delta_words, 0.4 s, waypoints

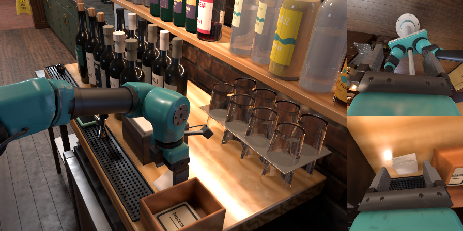R 13 528 588, 7 100 5, 53 1 -84, 78. L -521 261 647, 0 100 0, 47 0 -88, 94. Camera 577, 2 52 85, 100 -4 0

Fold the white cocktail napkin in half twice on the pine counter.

R left 3 down 2 near 2 tipnear 1 tipleft 1 close 11
